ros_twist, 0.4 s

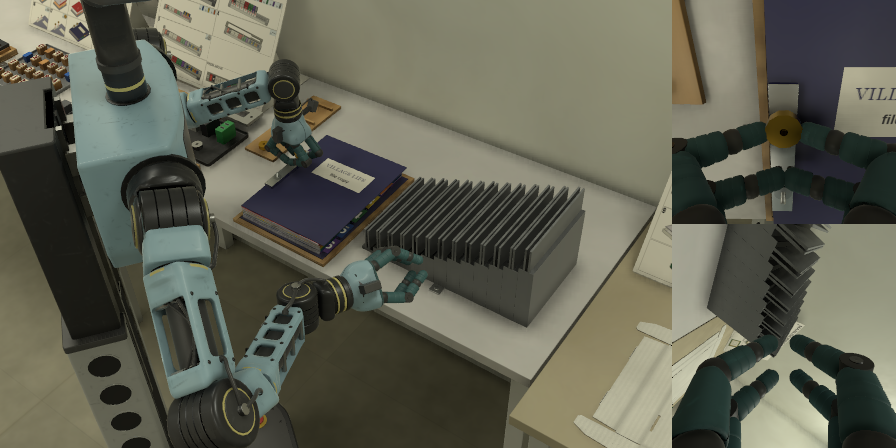R 442 -182 170, 96 23 -14, -5 65 76, 9, tips 19 -13 131, 19 13 131, -19 13 131, -19 -13 131. L 345 326 46, 0 0 -100, 59 -80 0, 18, tips 19 17 108, 19 -18 108, -19 -6 102, -19 7 102. Base. Camera 105 -1153 1211, 16 72 -67, 96 -27 -7

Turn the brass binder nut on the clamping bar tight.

right_twist: {linear: {x: -0.001, y: 0.002, z: 0.001}, angular: {x: 0.00, y: 0.00, z: 0.00}}
right_gripper: {position: 0.009}
right_thumb: {thumb_x: 0.000, thumb_y: 0.000, thumb_z: 0.000}
right_index: {index_x: 0.000, index_y: 0.000, index_z: 0.000}
right_middle: {middle_x: 0.000, middle_y: 0.000, middle_z: 0.000}
right_ring: {ring_x: 0.000, ring_y: 0.000, ring_z: 0.000}
left_twist: {linear: {x: 0.001, y: 0.040, z: 0.001}, angular: {x: 0.00, y: 0.00, z: -2.08}}
left_gripper: {position: 0.004}
left_thumb: {thumb_x: 0.000, thumb_y: 0.012, thumb_z: 0.008}
left_index: {index_x: 0.000, index_y: -0.016, index_z: 0.012}
left_middle: {middle_x: 0.000, middle_y: -0.014, middle_z: 0.008}
left_ring: {ring_x: 0.000, ring_y: 0.015, ring_z: 0.008}
cmd_vel: {linear: {x: 0.000, y: 0.000}, angular: {z: 0.000}}
